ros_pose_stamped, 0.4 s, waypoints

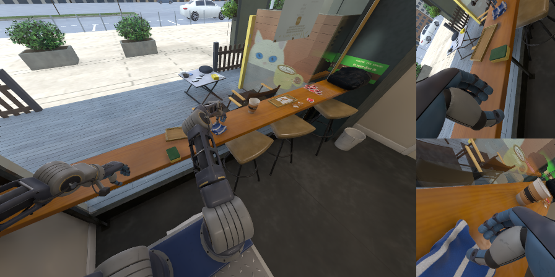R 824 -513 46, 4 4 -100, 36 -93 -2, 29, tips 13 19 105, 18 60 105, 3 60 105, -11 60 102. L 540 132 197, 0 0 -100, -75 67 0, 28, tips 12 -19 104, 18 -60 105, 3 -59 105, -10 -60 102. Head -28 46. Camera 134 -38 713, 61 -33 -72, -48 -88 0
right_pose: {position: {x: 0.8240, y: -0.5126, z: 0.0457}, orientation: {x: -0.982, y: -0.185, z: -0.024, w: 0.014}}
right_gripper: {position: 0.0285}
right_thumb: {thumb_x: 0.0126, thumb_y: 0.0186, thumb_z: 0.1046}
right_index: {index_x: 0.0176, index_y: 0.0599, index_z: 0.1054}
right_middle: {middle_x: 0.0030, middle_y: 0.0595, middle_z: 0.1049}
right_ring: {ring_x: -0.0107, ring_y: 0.0600, ring_z: 0.1019}
left_pose: {position: {x: 0.5403, y: 0.1318, z: 0.1966}, orientation: {x: 0.408, y: -0.913, z: 0.000, w: 0.001}}
left_gripper: {position: 0.0277}
left_thumb: {thumb_x: 0.0124, thumb_y: -0.0193, thumb_z: 0.1043}
left_index: {index_x: 0.0179, index_y: -0.0599, index_z: 0.1052}
left_middle: {middle_x: 0.0032, middle_y: -0.0593, middle_z: 0.1053}
left_ring: {ring_x: -0.0105, ring_y: -0.0604, ring_z: 0.1023}
head: {pan: -0.497, tilt: 0.797}

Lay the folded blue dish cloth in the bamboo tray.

right_pose: {position: {x: 0.8213, y: -0.5084, z: 0.0494}, orientation: {x: -0.982, y: -0.184, z: -0.021, w: 0.015}}
right_gripper: {position: 0.0291}
right_thumb: {thumb_x: 0.0127, thumb_y: 0.0171, thumb_z: 0.1046}
right_index: {index_x: 0.0176, index_y: 0.0604, index_z: 0.1052}
right_middle: {middle_x: 0.0030, middle_y: 0.0602, middle_z: 0.1049}
right_ring: {ring_x: -0.0107, ring_y: 0.0616, ring_z: 0.1019}
left_pose: {position: {x: 0.5401, y: 0.1319, z: 0.1963}, orientation: {x: 0.408, y: -0.913, z: 0.000, w: 0.001}}
left_gripper: {position: 0.0289}
left_thumb: {thumb_x: 0.0123, thumb_y: -0.0193, thumb_z: 0.1044}
left_middle: {middle_x: 0.0032, middle_y: -0.0601, middle_z: 0.1056}
